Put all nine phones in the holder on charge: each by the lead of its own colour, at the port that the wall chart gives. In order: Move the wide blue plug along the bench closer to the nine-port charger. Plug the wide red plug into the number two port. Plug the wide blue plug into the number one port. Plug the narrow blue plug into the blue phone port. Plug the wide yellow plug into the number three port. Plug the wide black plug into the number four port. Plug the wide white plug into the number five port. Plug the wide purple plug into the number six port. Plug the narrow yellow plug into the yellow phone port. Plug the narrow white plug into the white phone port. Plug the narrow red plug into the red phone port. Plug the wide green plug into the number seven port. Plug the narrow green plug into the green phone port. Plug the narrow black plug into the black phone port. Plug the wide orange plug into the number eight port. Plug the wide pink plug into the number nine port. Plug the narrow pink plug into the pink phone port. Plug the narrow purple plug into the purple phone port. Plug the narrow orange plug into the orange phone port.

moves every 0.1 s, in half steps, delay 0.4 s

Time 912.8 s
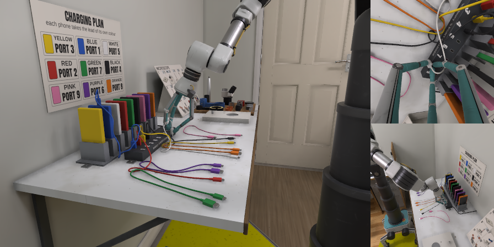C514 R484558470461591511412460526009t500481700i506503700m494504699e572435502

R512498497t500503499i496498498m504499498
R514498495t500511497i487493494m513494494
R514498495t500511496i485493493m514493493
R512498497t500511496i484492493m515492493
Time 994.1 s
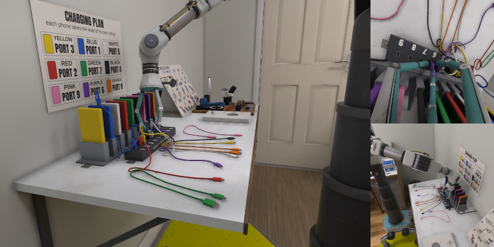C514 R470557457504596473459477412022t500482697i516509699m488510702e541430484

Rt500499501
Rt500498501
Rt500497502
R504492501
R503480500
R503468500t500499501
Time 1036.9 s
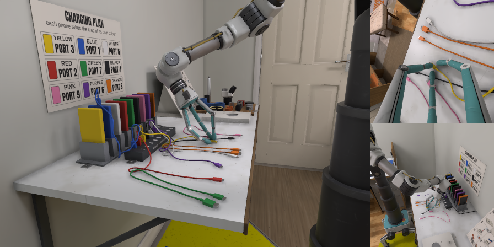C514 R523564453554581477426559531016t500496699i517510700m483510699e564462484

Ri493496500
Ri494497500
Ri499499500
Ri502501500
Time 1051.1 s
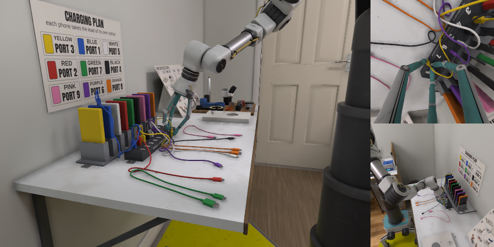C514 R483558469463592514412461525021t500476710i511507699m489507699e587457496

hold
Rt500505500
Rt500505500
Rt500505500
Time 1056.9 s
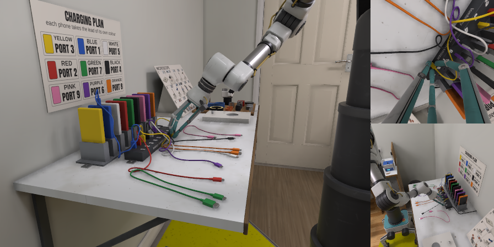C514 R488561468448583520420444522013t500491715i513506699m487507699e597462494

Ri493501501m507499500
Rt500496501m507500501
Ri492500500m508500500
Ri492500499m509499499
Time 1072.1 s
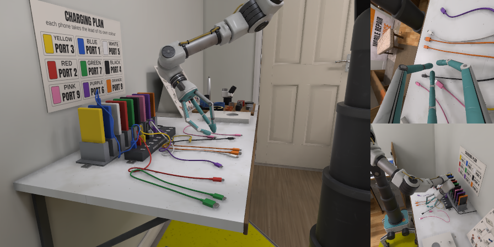C514 R521556453551574456444567549016t500496698i517510700m483510699e567458489

R482498511500550500500
R483500510500548500500e530492517
R481502508500548500500e530492517
R481504508499548502500e532492517
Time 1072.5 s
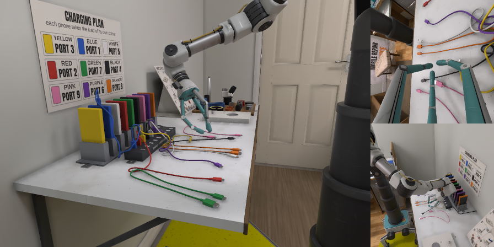C514 R517555454538574445458567561016t500496698i517510700m483510699e573457492

R481506508499550502500
R483508510499550502500
R481512508500550500500
R484516508500548500500
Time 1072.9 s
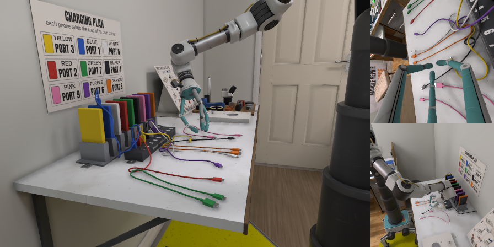C514 R511555455518574436480567572016t500496698i517510700m483510699e579455495

R482518507500548500500
R482518507499546502500
R489514504499534502500
hold
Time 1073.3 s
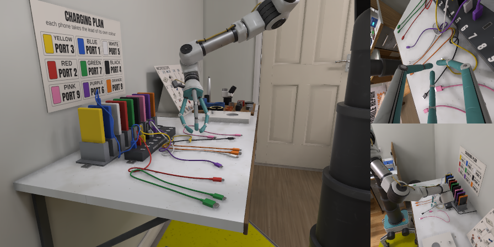C514 R507556456501574433499567574016t500496698i517510700m483510699e587455498

hold
hold
hold
hold
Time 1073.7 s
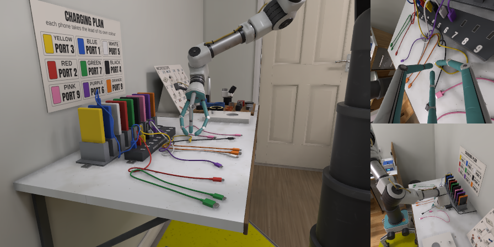C514 R503559458484574435518567572016t500496698i517510700m483510699e592454499

hold
R502502497
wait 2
Rt500492501i496498500m504497500
hold
Rt500492501m503498500
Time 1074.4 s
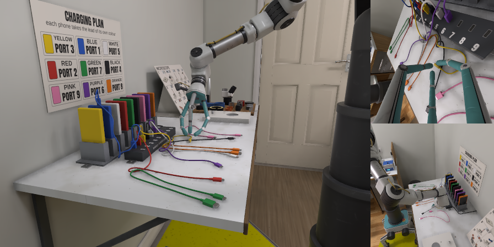C514 R503559458484574435518567572016t500496698i517510700m483510699e592455499

Rt500495500
Rt500497500
hold
hold
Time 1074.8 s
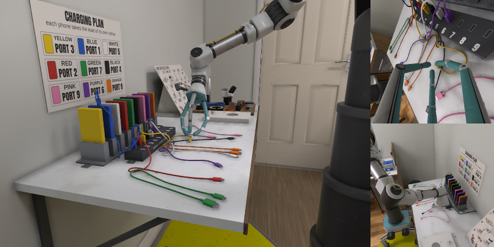C514 R503559458484574435518567572016t500488699i514508700m487508699e592455499

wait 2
R501514496
R499526492
R499532492
R499526494
R501516498
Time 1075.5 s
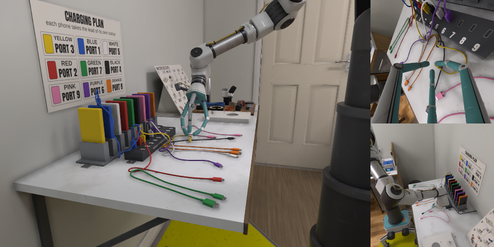C514 R503560457484574435518567572018t500485699i513508699m487508699e592455499

hold
hold
hold
hold
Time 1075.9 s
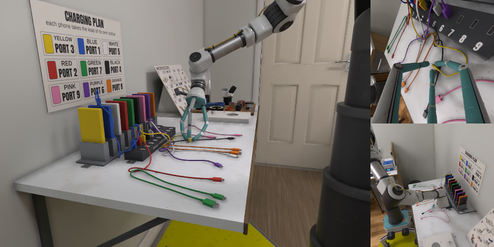C514 R503564456484574434518568572018t500485699i513508699m487508699e590458497

hold
R500500500
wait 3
Ri494497500m506497500
hold
Ri494496500m506496500
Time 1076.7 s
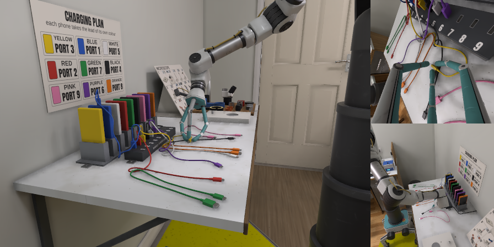C514 R502564457484574435518567572018t500485699i513508699m487508699e590458496

Ri496497500m504497500
Ri493497499m507497499
Ri491497498m508497499
Ri489497497m510498498
Ri488498496m512499497
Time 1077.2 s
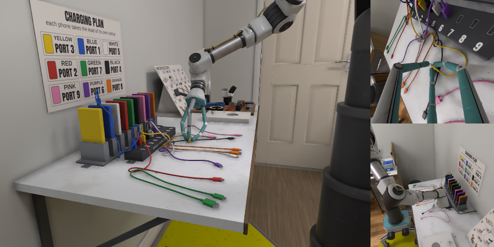C514 R502564457484574435518567572010t500485699i509504700m491504700e590458496

Ri487500496m513500496
Ri487501496m513502496
hold
hold
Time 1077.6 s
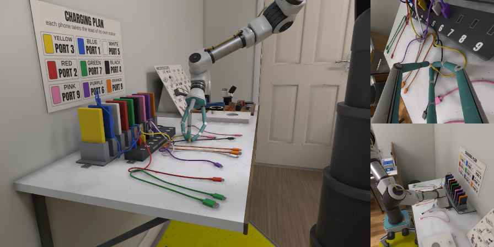C514 R502564457484574435518567572008t500485699i507503701m492503701e590458496

hold
R505490496500498500500
R510478493500492500500
R514476491502480501500
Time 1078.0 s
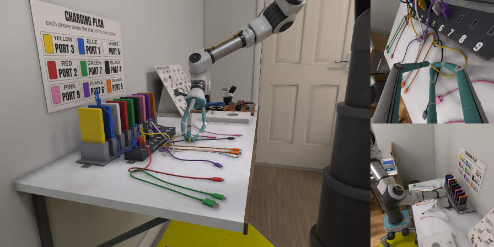C514 R502564457484574435518567572009t500485699i507504701m492505701e590458496

R517482490500466500500
R516490492500458500500
R516494492500454500500
R516496492500454500500
R517498490500454500500
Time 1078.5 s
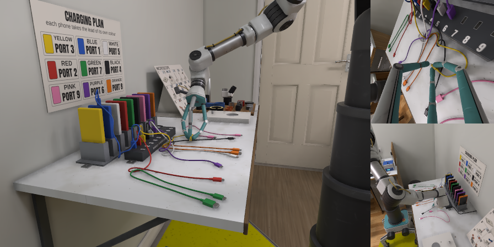C514 R504561456488574434513567573009t500485699i507505701m492505701e590456497

R518498493501454498500e440504477
R517498490501454498500e440502477
R517498490500454500500
R519500492500454500500
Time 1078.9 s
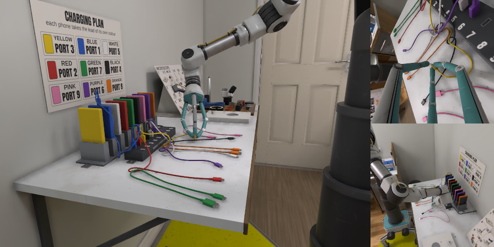C514 R508560454506574433493567574009t500485699i507505701m492505701e582458494

R518498489500454500500
R519498492500454500500
R520500490500454500500
R522502491501454498500
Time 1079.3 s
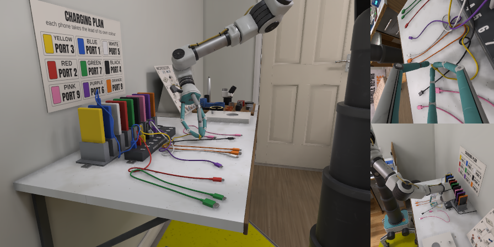C514 R512560453526574438471567568009t500485699i507505701m492505701e574458491

R523502490501454498500
R526502489500454500500
R528502489500454500500
R528504489500454500500
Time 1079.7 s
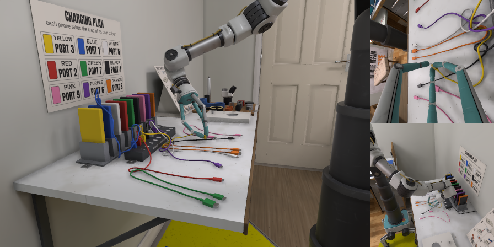C514 R516559452540574446455567559009t500485699i507505701m492505701e567459488

R530506490500452500500
R532508491502454501500
R534508491500454500500
R537508490500454500500e484502488
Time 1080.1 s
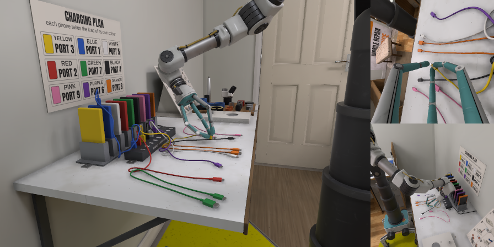C514 R522560451555574461440567543009t500485699i507505701m492505701e563460485

R536512492500456500500
R532514494500462500500
R524518495500474500500
R514520498
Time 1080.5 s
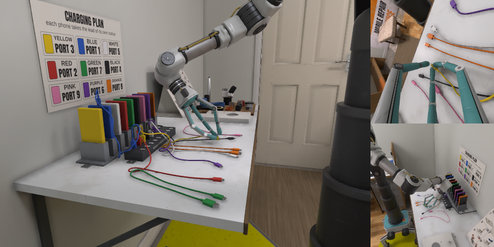C514 R527561451562574475431567527009t500485699i507505701m492505701e562461483

hold
hold
hold
hold
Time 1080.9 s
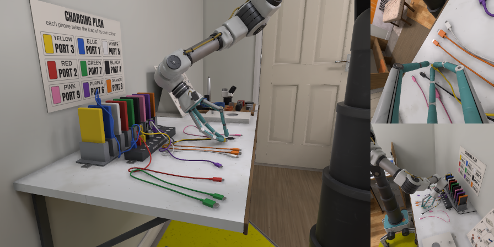C514 R532563450566574489427567512009t500485699i507505701m492505701e561462482

Ri506503499m495503499
Ri505503499
Ri505503499m495503499
Ri507504500m493504500
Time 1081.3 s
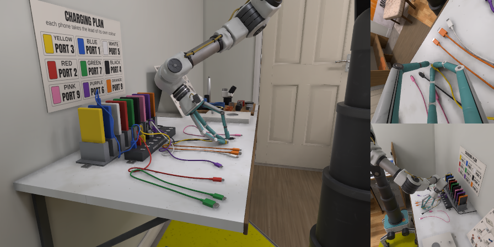C514 R532564450566574489427567512009t500485699i507505701m492505701e561462481

Ri505502500m495502500
hold
hold
hold
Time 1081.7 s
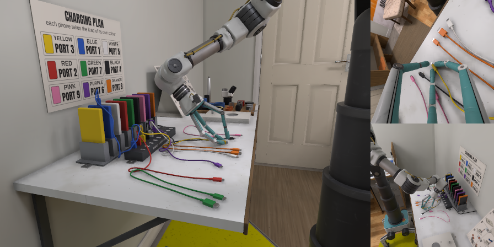C514 R532564450566574489427567512019t500485699i514509700m486509700e561462481

hold
hold
R503496500
R503488500
